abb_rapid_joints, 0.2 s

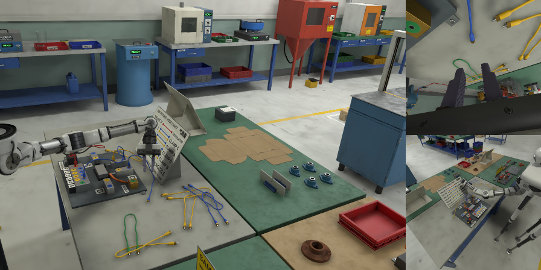R joints -51 74 68 52 -103 -107 -79, 804 164 133, -18 -61 -77, 96 -28 0, 26. Torso joints 684. Base. Camera 493 -1255 1003, 34 84 -43, 93 -35 5
MoveAbsJ [-50.7,74.2,68.5,52.3,-103.3,-107.3,-79.2], vmax, fine, tool0;
g_MoveTo 25.5;
Set_torso [684.3];
Set_base [0.0,0.0,0.0];

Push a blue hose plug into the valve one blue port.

MoveAbsJ [-46.9,70.6,67.6,45.0,-104.4,-107.9,-73.5], vmax, fine, tool0;
g_MoveTo 28.5;
Set_base [-0.2,0.0,0.0];
